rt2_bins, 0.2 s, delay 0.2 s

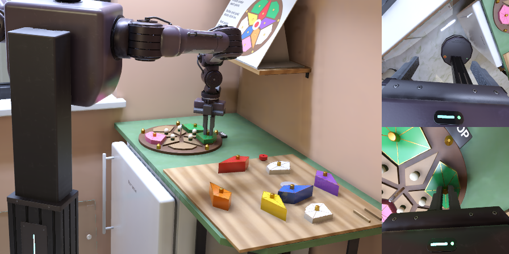R 565 -305 50, 0 0 -100, 3 -100 0, 11. L 358 217 415, 0 0 -100, 0 -100 0, 110. Base. Camera -1447 -763 755, 92 24 -32, 27 -96 5

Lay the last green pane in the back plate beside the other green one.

0 129 128 126 128 128 128 254 128 128 128 128 128 128 0 128 128 128
